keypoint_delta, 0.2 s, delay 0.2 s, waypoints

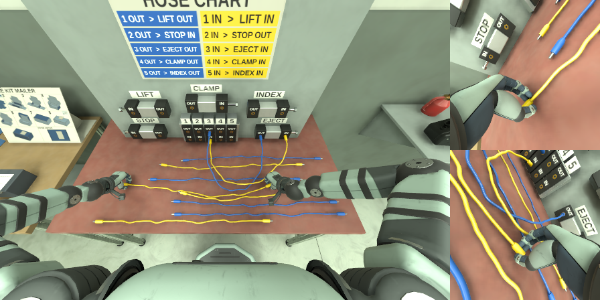R 211 714 310, 7 100 5, -34 -2 94, 12, tips 12 28 103, 19 53 104, 5 54 105, -8 34 54. L -462 714 314, -8 100 3, -6 2 -100, 16, tips 12 -26 103, 19 -53 105, 5 -55 105, -8 -34 54. Base. Head 0 54. Camera 1546, 0 81 58, 100 0 0

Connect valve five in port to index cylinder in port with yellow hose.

R498505499507499484496499512t501490502i501505502m500503501r500500501 L499506498499500494499501503t500503501i500498501m500501500r500500500 B501500500
